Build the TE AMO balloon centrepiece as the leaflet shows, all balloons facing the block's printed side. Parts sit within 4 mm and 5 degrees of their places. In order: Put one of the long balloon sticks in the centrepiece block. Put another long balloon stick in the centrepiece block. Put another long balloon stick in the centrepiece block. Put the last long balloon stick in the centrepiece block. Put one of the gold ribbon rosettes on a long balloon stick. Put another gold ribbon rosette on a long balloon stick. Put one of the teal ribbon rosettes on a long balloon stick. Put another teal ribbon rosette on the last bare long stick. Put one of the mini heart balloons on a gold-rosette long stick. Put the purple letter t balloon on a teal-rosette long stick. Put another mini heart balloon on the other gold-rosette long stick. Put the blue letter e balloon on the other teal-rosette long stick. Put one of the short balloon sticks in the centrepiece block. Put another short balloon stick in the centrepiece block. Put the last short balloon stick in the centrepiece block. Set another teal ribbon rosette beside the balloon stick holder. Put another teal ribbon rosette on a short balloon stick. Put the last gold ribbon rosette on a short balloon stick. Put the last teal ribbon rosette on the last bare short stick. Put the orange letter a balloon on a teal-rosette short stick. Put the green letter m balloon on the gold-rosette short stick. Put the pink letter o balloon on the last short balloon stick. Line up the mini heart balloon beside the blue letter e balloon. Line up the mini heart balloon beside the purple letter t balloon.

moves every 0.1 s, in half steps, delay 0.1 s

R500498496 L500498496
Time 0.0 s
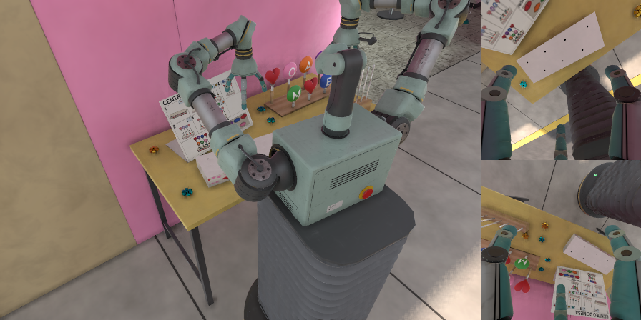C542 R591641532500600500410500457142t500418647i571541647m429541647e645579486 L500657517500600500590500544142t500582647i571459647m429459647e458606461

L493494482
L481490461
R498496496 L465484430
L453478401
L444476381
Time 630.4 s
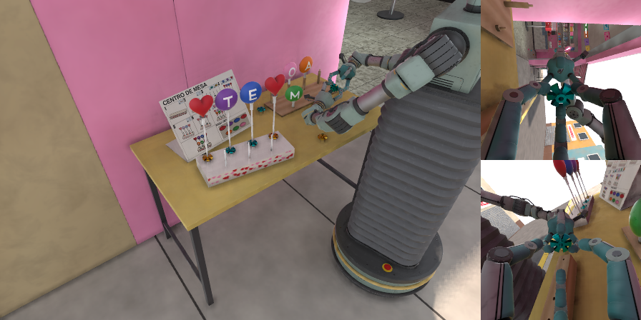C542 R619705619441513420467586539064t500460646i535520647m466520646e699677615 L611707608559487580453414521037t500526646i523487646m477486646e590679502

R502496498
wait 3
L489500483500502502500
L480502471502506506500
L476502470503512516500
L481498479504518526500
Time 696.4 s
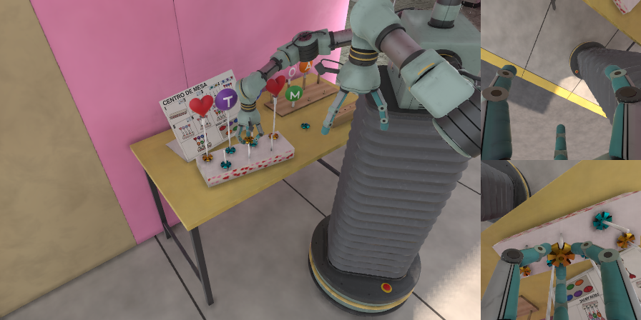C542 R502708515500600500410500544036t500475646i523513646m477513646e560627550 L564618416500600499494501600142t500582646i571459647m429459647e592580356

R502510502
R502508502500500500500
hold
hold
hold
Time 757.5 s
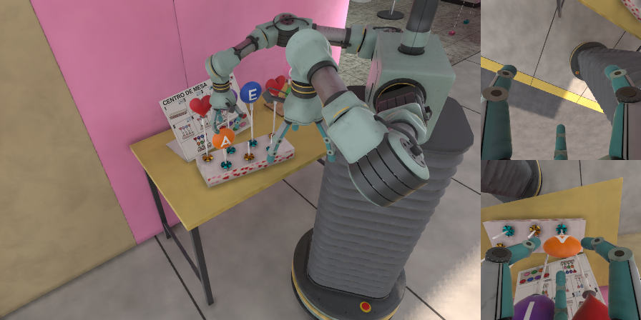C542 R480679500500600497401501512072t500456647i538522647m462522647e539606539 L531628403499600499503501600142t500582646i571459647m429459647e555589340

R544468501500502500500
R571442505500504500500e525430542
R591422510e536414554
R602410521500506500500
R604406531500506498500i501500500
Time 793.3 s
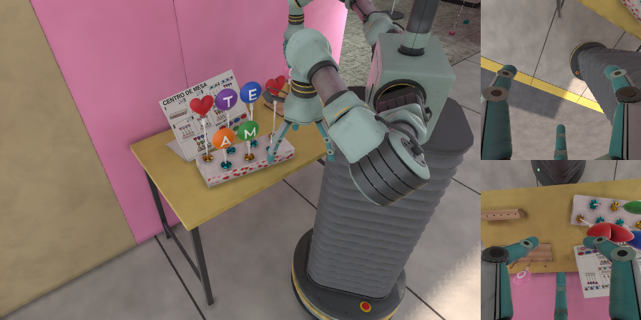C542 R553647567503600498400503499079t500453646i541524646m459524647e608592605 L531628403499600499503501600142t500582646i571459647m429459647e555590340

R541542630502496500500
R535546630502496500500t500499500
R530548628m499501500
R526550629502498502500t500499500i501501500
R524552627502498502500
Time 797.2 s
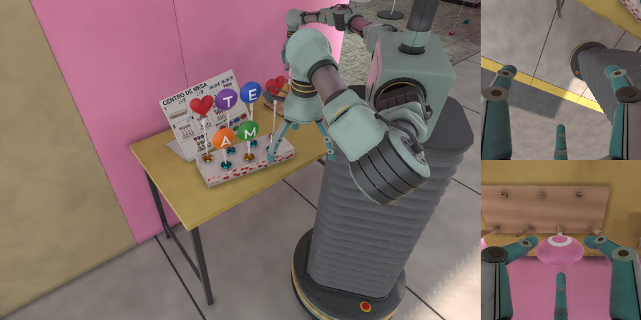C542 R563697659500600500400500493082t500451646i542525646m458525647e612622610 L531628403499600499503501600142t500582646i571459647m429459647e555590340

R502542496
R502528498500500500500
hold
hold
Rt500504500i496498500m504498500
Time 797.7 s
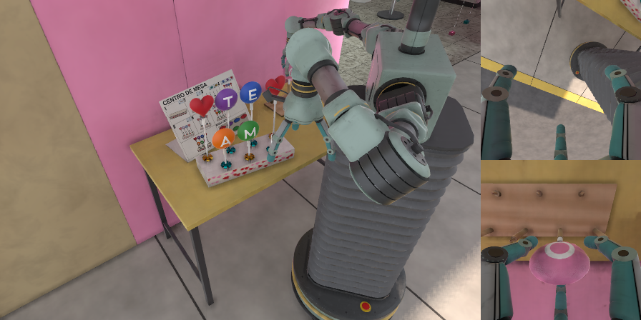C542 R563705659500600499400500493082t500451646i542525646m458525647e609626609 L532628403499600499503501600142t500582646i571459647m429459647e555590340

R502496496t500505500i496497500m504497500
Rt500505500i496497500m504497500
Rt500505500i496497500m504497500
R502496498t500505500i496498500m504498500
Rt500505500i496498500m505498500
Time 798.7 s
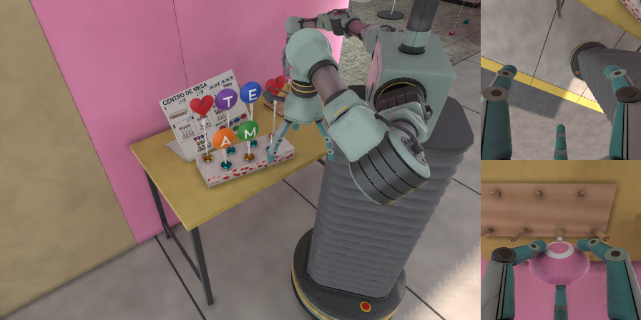C542 R563705659500600499400500493056t500465646i532519646m469518647e609626609 L532628403499600499503501600142t500582646i571459647m429459647e555590340

Rt500504500i496498500m505498500
Rt500500501i499500500m501500500
Rt500503499i496498499m505497498
hold
Rt500504499i495497499m506496498
hold
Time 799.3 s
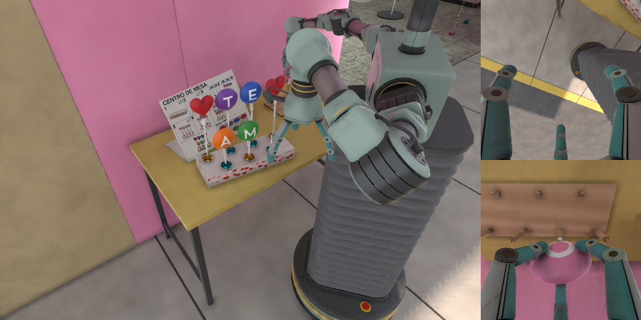C542 R563705659500600499400500493050t500468646i530516646m471517647e609626609 L532628403499600499503501600142t500582646i571459647m429459647e555590340

Ri495498499
hold
R502490498
R502476498
R502464498
R502456498
R502448496i495500499
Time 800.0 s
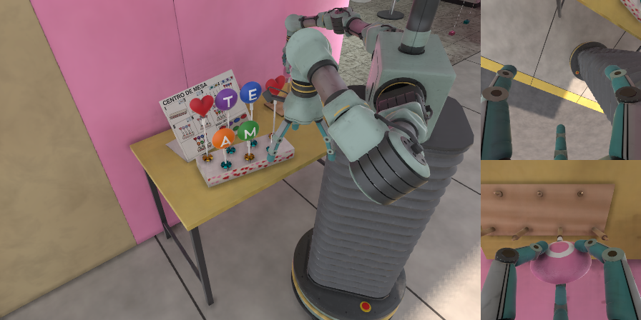C542 R563701659500600499400500493050t500468647i529516646m471517647e610625609 L532628403499600499503501600142t500582646i571459647m429459647e555590340

R504438498
R504432498
R504434496
R502446496
R502466496
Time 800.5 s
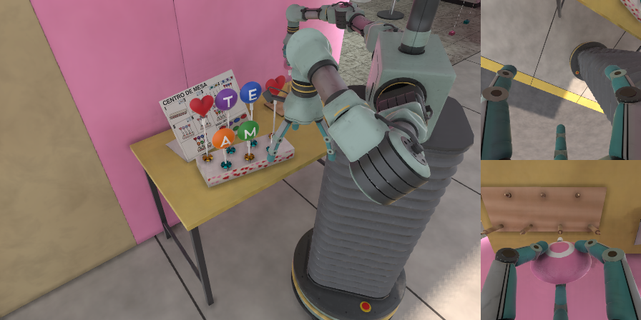C542 R564690659500600500400500493050t500468647i529517646m471517647e613620610 L532628403499600499503501600142t500582646i571459647m429459647e555590340

hold
hold
hold
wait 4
R500492470
R496486440500502500500
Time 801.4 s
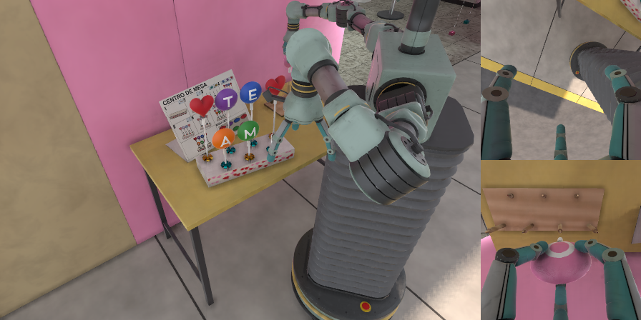C542 R564687659500600499400500493050t500468647i529517646m471517647e614619610 L532628403499600499503501600142t500582646i571459647m429459647e555590340

R496478404500504500500
R496472380
R497466366498504500500
R501462362498504500500
R503456360496506500500
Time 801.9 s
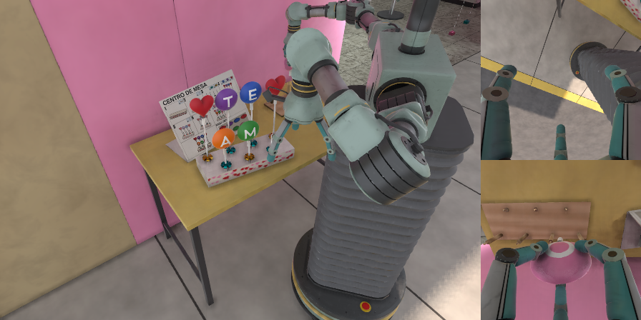C542 R562684641500600500400500495050t500468647i529517646m471517647e626617611 L532628403499600499503501600142t500582646i571459647m429459647e555590340

R505454359e530484498 Le500498502
R507450359498506500500
R511448361498506498500
R513446363498506498500
R513444367496506498500
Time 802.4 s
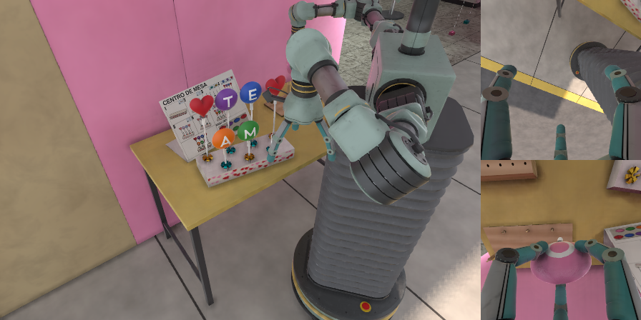C542 R562675613500600499400500499050t500469647i529517646m471517647e633614611 L532628403500600499503501600142t500582646i571459647m429459647e555589340

R509444367
R507444365496504500500
R507444363498506500500
R507444363498506498500
R503444364498506498500e431440488
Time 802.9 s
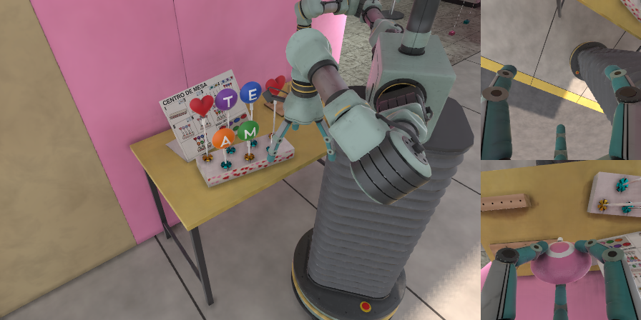C542 R564664586500600498400500502050t500469647i529517646m471516647e630610611 L532628403499600499503501600142t500582646i571459647m429459647e555589340

R497446362498506498500
R491450362496506500500
R487456363496506500500
R481466363496506500500
R471476366498508498500
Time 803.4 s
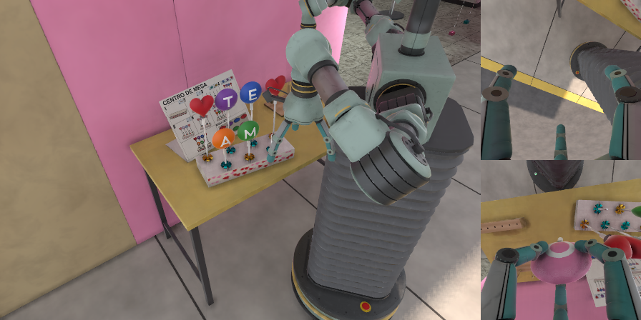C542 R562654558500600497400500507050t500469647i529517646m471516647e614597607 L531628403499600499503501600142t500582646i571459647m429459647e555590340

R457492367498508498500
R442506372496508500500
R423530389496508500500
R410550412496508500500
R402574440496508500500
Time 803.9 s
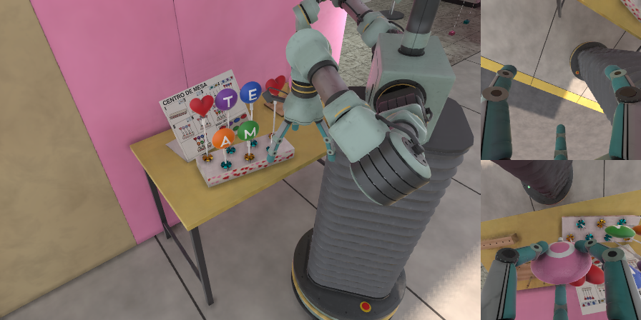C542 R552653532501600496401501512050t500469647i529517646m471516647e587585594 L531628403499600499503501600142t500582646i571459647m429459647e555590340

R399588464496506502500
R405596490496506502500
R418596507
R443588514
R465574512
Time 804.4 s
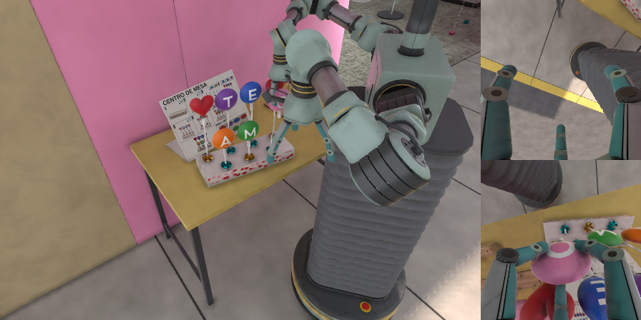C542 R532670524501600494401502517050t500469647i529517646m471516647e569596586 L531628403499600499503501600142t500582646i571459647m429459647e555590340

R485548509
hold
hold
hold
hold
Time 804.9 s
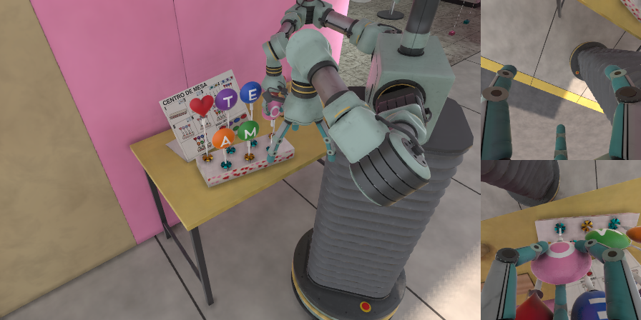C542 R528680525500600494401501517050t500469647i529517646m471516647e566604586 L531628403499600499503501600142t500582646i571459647m429459647e555590340

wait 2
R502498504
R502500506
hold
R502500504500502500500
R502498502
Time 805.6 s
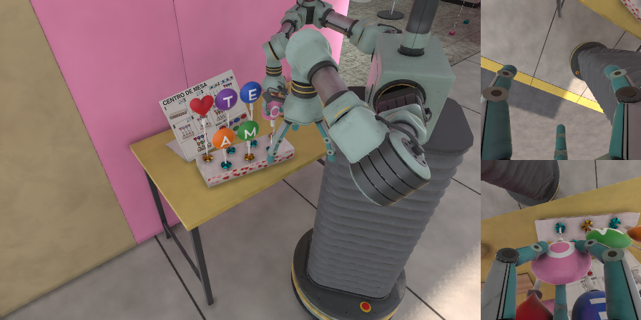C542 R528680526500600494401501517050t500469647i529517646m471516647e566604586 L531628403499600499503501600142t500582646i571459647m429459647e555590340

hold
hold
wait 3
R504490500e500504502
R506482500500498502500
hold
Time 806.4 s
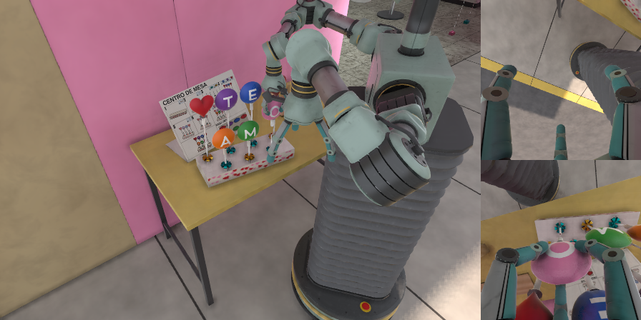C542 R528679526500600494402501518050t500469647i529517646m471516647e566604586 L531628403499600499503501600142t500582646i571459647m429459647e555590340

R506488500
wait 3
R502498502
hold
hold
R510498505
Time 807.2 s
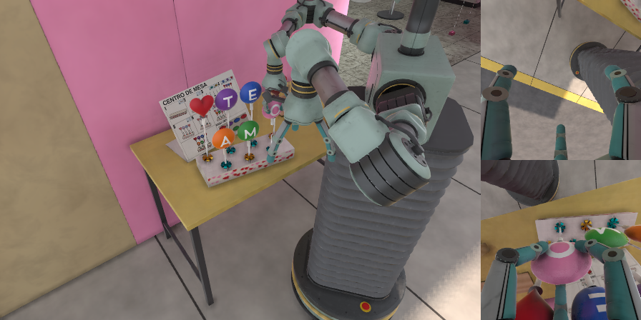C542 R528678526500600494401501517050t500469647i529517646m471516647e567604586 L531628403499600499503501600142t500582646i571459647m429459647e555590340

R517498509
R517498509498500498500
hold
hold
R504498502
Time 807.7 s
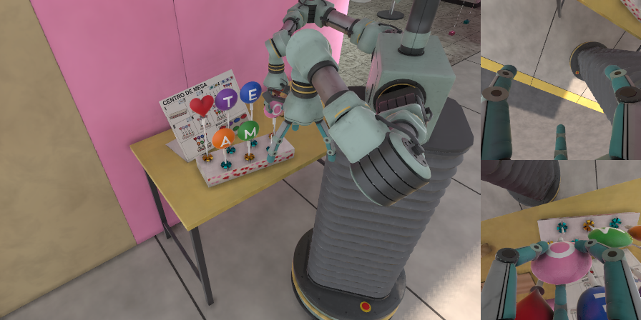C542 R530678527500600493401501517049t500469647i529516646m470516647e568604588 L531628403499600499503501600142t500582646i571459647m429459647e555590340

hold
hold
Ri496500499m506498499
hold
hold
hold
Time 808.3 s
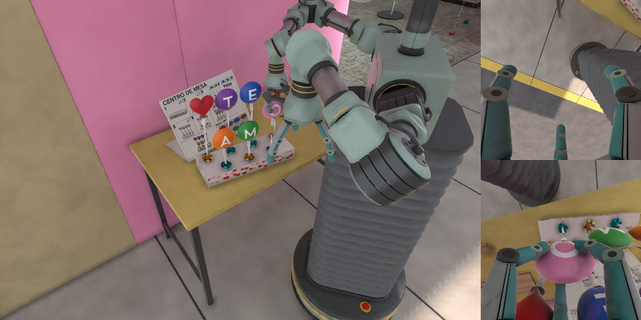C542 R530678527501600493401502517049t500470646i529517646m471516647e569604588 L531628403499600499503501600142t500582646i571459647m429459647e555590340

hold
R485496491502502502500m506498499
R471496484
R471496484
hold
hold
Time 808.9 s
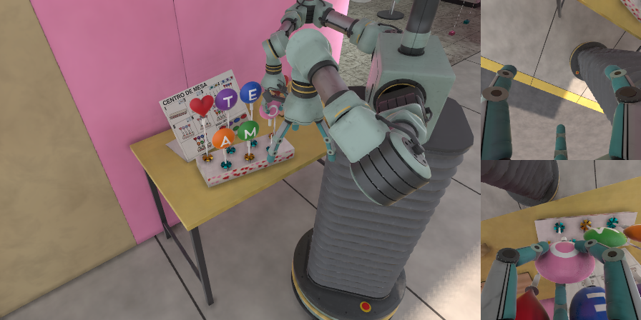C542 R526678525500600494402501518049t500470646i529517646m471516647e565603585 L531628403499600499503501600142t500582646i571459647m429459647e555590340

hold
hold
hold
hold
Rm506499498
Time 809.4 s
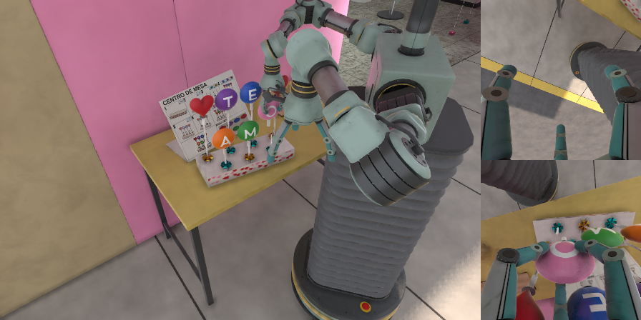C542 R526678525500600494402501518049t500470646i529517646m471516647e565603585 L531628403499600499503501600142t500582646i571459647m429459647e555590340

hold
hold
Rm506498499
hold
hold
R512498505502496498500
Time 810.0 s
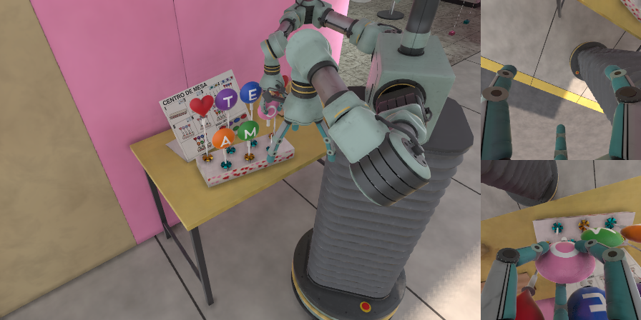C542 R526678525500600494402501518049t500470646i529517646m471517647e565603585 L531628403499600499503501600142t500582646i571459647m429459647e555590340

R522500507504492496500
R527506508506490494500
R522512507
R514512505
hold
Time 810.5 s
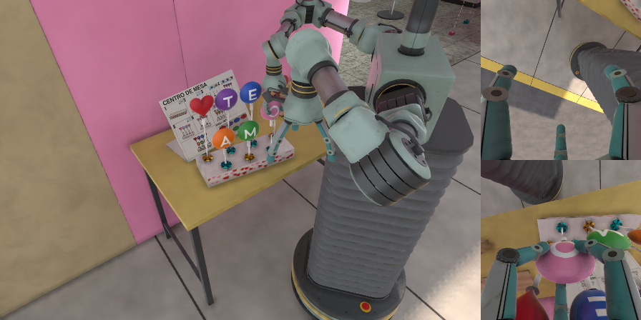C542 R529679526503600497401503514049t500470646i529517646m471517647e565604585 L531628403499600499503501600142t500582646i571459647m429459647e555590340

R504502502
hold
hold
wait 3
R502514502502498500500
R502532500502496500500
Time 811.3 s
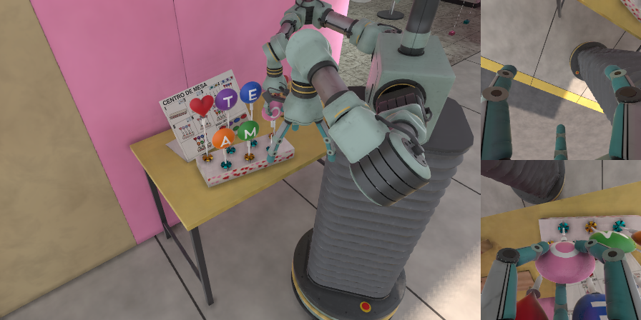C542 R529680526503600497401504513049t500470646i529517646m471517647e565604585 L531628403499600499503501600142t500582646i571459647m429459647e555590340

R502546500502494500500
R500548502
R502540502502496502500
R502532502
R504524502
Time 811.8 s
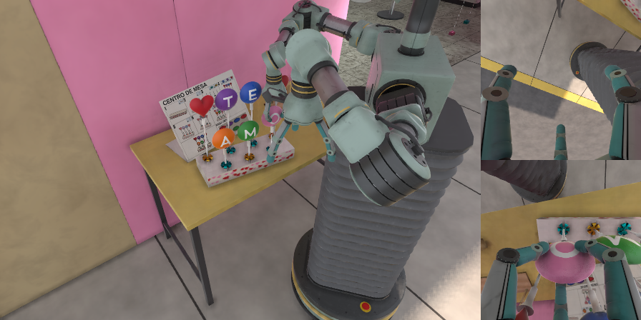C542 R529688526504600498401504511049t500470646i529517646m471517647e563609584 L531628403499600499503501600142t500582646i571459647m429459647e555590340

R504518502500500500500
R504512502
hold
hold
hold
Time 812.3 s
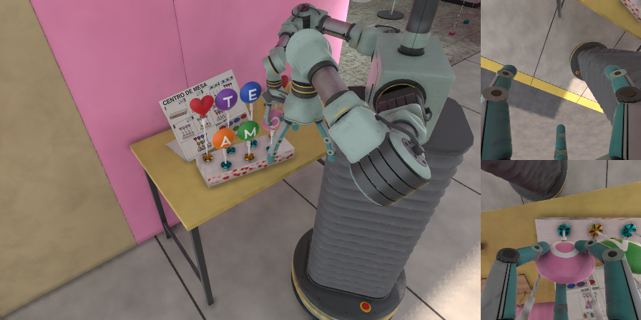C542 R529692526503600499401503510049t500470646i529517646m471517647e563612584 L531628403499600499503501600142t500582646i571459647m429459647e555590340

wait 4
R504510502
R504522502
R510526499500500502500
R514520497500500504500
R514512497
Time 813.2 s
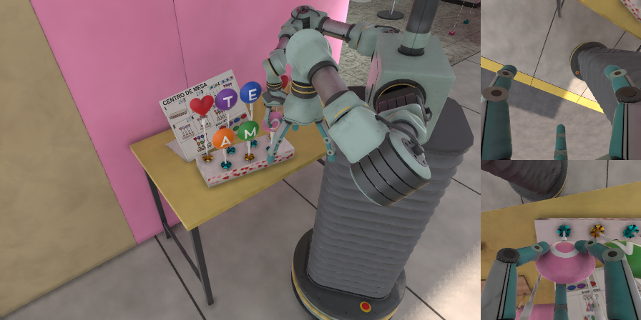C542 R530695526503600499401503510049t500470646i529517646m471517647e563614584 L531628403499600499503501600142t500582646i571459647m429459647e555590340

R510504499500500504500
hold
hold
Rm506499498
hold
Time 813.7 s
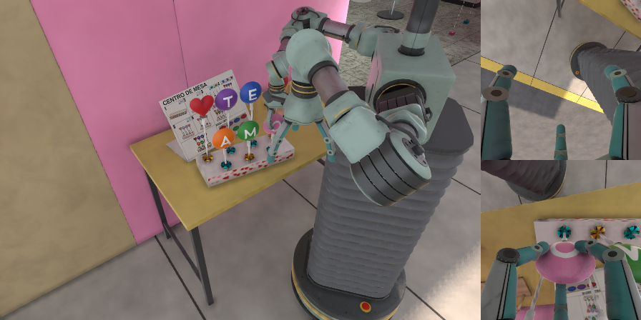C542 R531696525501600499401501510048t500470646i529517646m471517647e563615584 L531628403499600499503501600142t500582646i571459647m429459647e555590340

Rt500501500
Rm506498499
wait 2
R500500502500500498500
R496500502500500496500
R494500502500500494500
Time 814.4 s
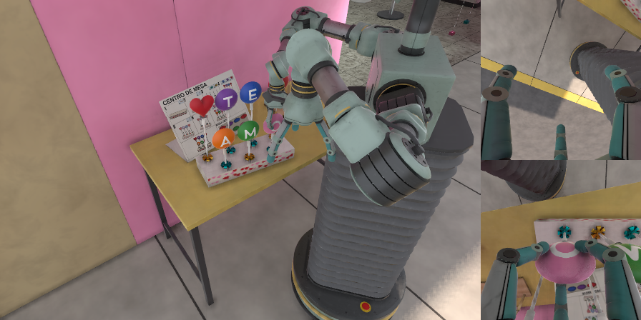C542 R531696525501600499401501510048t500470646i529517646m471517647e563615584 L531628403499600499503501600142t500582646i571459647m429459647e555590340

R494500502
R494500502498500494500
R494500502
R498500502498500496500
R500500502
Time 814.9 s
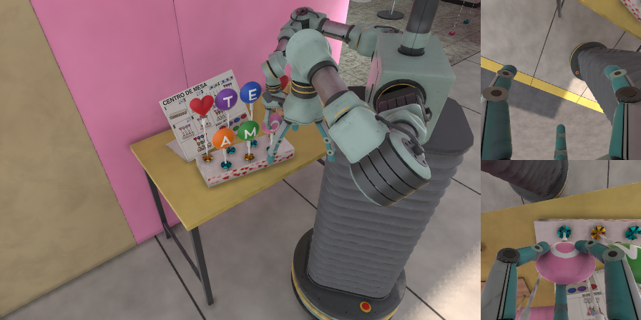C542 R529696526505600498401505510048t500470646i529517646m471517647e562615583 L531628403499600499503501600142t500582646i571459647m429459647e555590340

R502500502500500498500
hold
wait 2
Rt500500499m505498499
Ri497500500m504499500
hold
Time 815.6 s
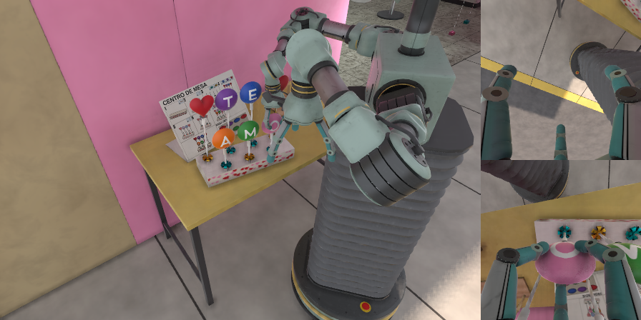C542 R529696526506600498401506510049t500470646i529517646m471517647e562615583 L531628403499600499503501600142t500582646i571459647m429459647e555590340

Ri498500500m504499499
Rt500499501m503499499
hold
hold
Rt500501500i499500500m503498500
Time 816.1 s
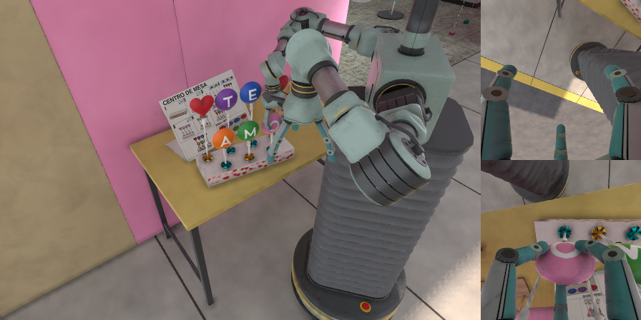C542 R529696526506600498401506510050t500469647i529517646m471517647e562615583 L531628403499600499503501600142t500582646i571459647m429459647e555590340

Rt500500499m502499500
Rt500499500m501500500
Rt500497500i500501500m500501500
Rt500496500i501501500m498501499
Rt500497500
Ri501501500m499501500
hold
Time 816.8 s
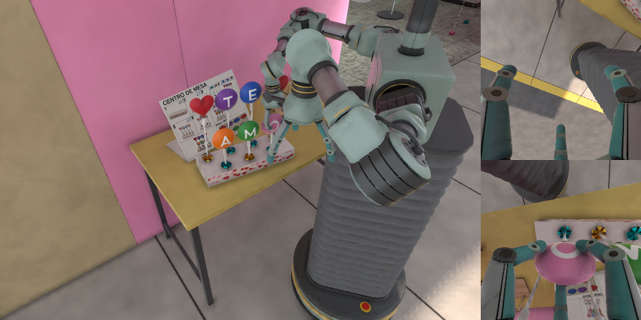C542 R529697526506600498401506510054t500465646i531517647m470517646e562615583 L531628403499600499503501600142t500582646i571459647m429459647e555590340

hold
Rt500491500i507504500m493504500
hold
Ri506504500
Rm497502500
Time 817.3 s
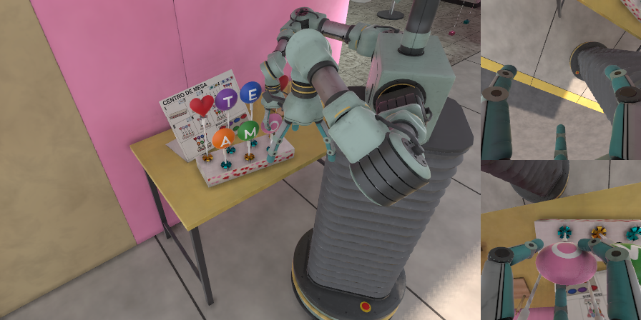C542 R529697526506600498401506510066t500458646i535520647m465520647e562615583 L531628403499600499503501600142t500582646i571459647m429459647e555590340

hold
hold
R502488502i501500500
R504470502
R504448498
R508428493
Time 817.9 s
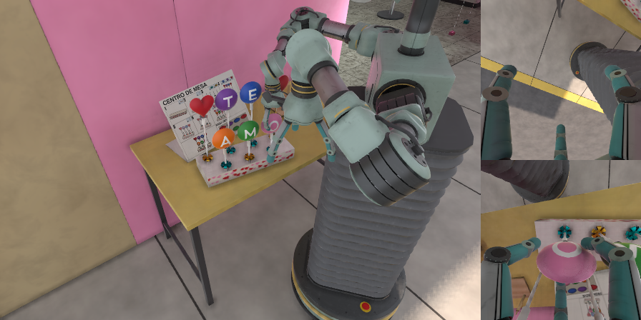C542 R529695526506600498401506510072t500456646i538522647m462522647e562614583 L531628403499600499503501600142t500582646i571459647m429459647e555590340

R509422489
R511424489
R509440491e504462496
Re502482498
R504482498
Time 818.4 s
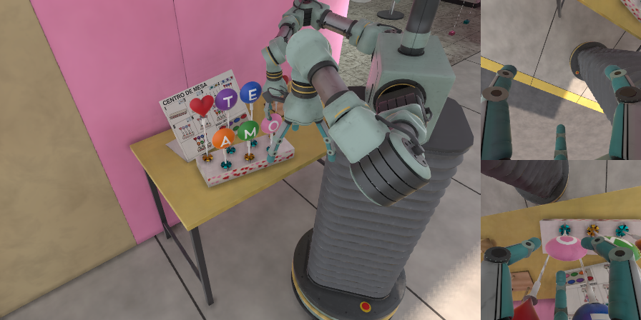C542 R530681524506600498401506510072t500456646i538522647m462522647e563604583 L531628403499600499503501600142t500582646i571459647m429459647e555590340

hold
hold
hold
hold
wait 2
R516476495
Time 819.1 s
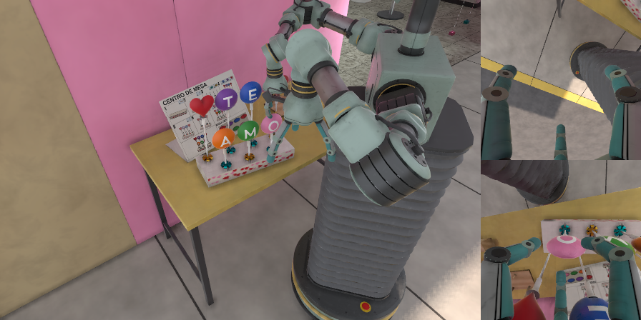C542 R530679523506600498401506510072t500456646i538522647m462522647e563603582 L531628403499600499503501600142t500582646i571459647m429459647e555590340

R527452490500500502500
R537418488
R542396493500500504500
R535380510
R526376530502500504500
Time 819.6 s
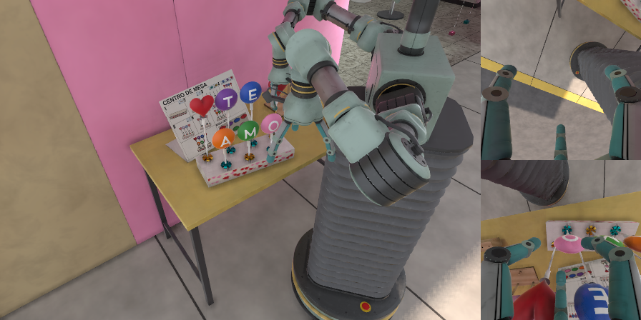C542 R536667522504600498401504510072t500456646i538522647m462522647e566594583 L531628403499600499503501600142t500582646i571459647m429459647e555590340

R510384557e564442528
R497400580502498504500
R485430601500498504500
R477462612500498504500
R475490606
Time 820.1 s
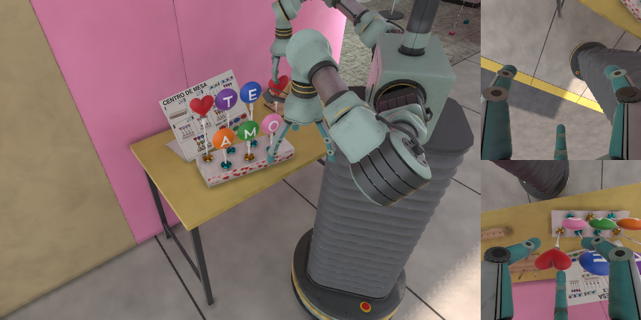C542 R536646535501600499400501510072t500456646i538522647m462522647e579583588 L531628403499600499503501600142t500582646i571459647m429459647e555590340

R478508588502500502500
R486512557
hold
hold
hold
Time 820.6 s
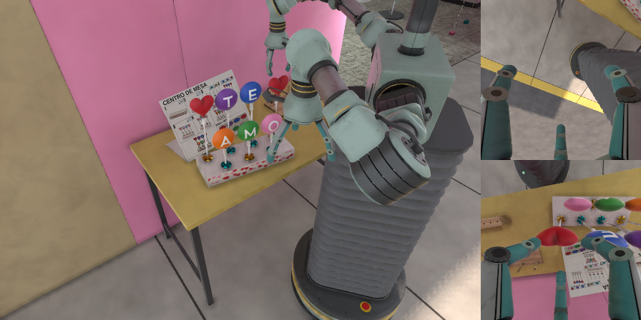C542 R532648549501600499400501509072t500456646i538522647m462522647e586587595 L531628403499600499503501600142t500582646i571459647m429459647e555590340

hold
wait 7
R504496498
hold
hold
R502498500
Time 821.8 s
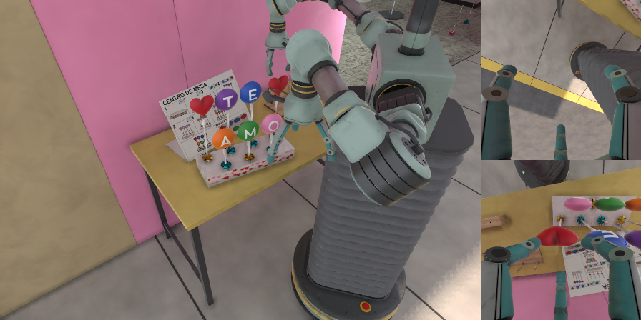C542 R532647549500600500400500509072t500456646i538522647m462522647e586587595 L531628403499600499503501600142t500582646i571459647m429459647e555590340

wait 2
R512516497500500506500t500498500i502501500m498501500
R520534495503500510500t500496500i503502500m496502500
R524550494505500512500
R520556495505498510500m498501500
R514556495
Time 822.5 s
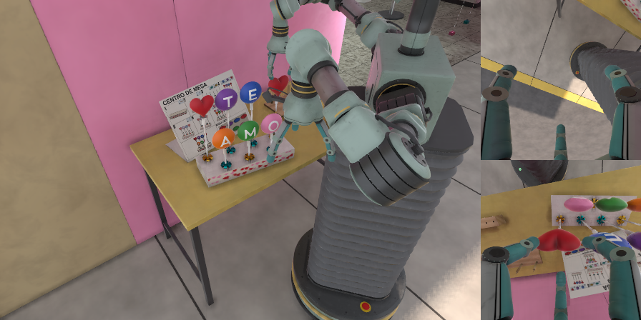C542 R534652548497600501400496509078t500453646i541523647m459524647e587590596 L531628403499600499503501600142t500582646i571459647m429459647e555590340

R508556497500500504500
R504554502
R502548502500500502500
R502534502
hold
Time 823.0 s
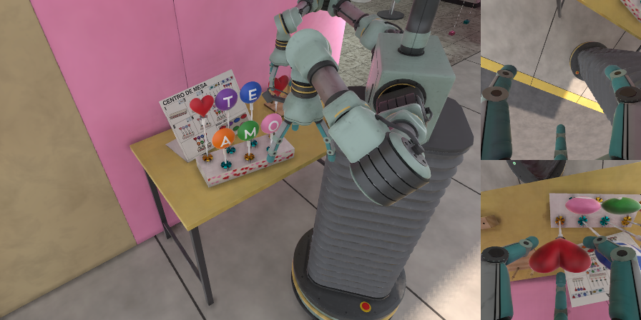C542 R535664548494600502401494509079t500452646i541524647m459524647e586596598 L531628403499600499503501600142t500582646i571459647m429459647e555590340

hold
Rt500504500i496498500m504498500
Rt500505500
Rt500505500i496498500m504497500
Rt500505500i496497500m504497500
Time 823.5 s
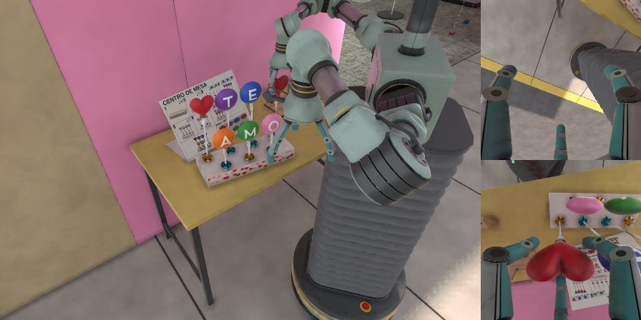C542 R535666548493600503401493509073t500456646i538522647m462522647e586598598 L531628403499600499503501600142t500582646i571459647m429459647e555590340

Rt500505500i496497500m504497500
Rt500505500i496497500m505498500
Rt500505500i496498500m505498500
Rt500505500i495498500m505498500
Rt500505500i495498500m504497500
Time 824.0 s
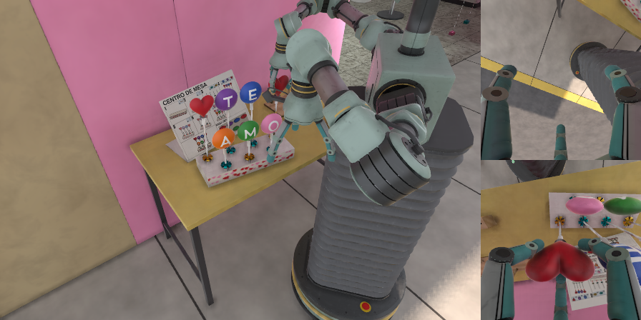C542 R535666548493600503401493509060t500462646i534519647m467519647e586598598 L531628403499600499503501600142t500582646i571459647m429459647e555590340

Rt500505500i496498500m504497500
Rt500505500i496497500m504497500
Rt500501500i499499500m501499500
Rt500503499i495497498m505497498
hold
